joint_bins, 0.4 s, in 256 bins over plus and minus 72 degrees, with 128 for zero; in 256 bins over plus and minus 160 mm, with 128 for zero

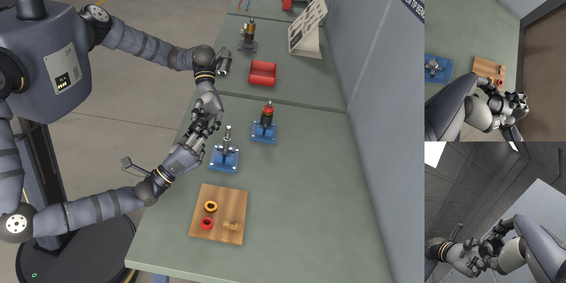R joints 33 31 -60 92 -137 -44 -117, 531 -3 229, 10 95 29, 68 -28 67, 36, tips 16 19 124, 24 70 125, 6 71 125, -10 43 56, -22 42 51. L joints 53 38 -44 110 75 -68 110, 535 25 236, -12 -95 -29, -72 -12 68, 37, tips 15 -21 124, 24 -72 125, 6 -74 125, -10 -40 64, -21 -39 57. Torso joints 726. Base. Camera 774 -728 797, -20 76 -62, 94 32 8

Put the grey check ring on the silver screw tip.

128 128 128 128 128 128 128 64 126 102 135 130 139 131 128 140 132 128 128 128 128 128 128 128 128 128 128 128 128 128 56 128 125 126 128 133 127 127 132 127 128 128 124 128 128 126 128 128 128 128
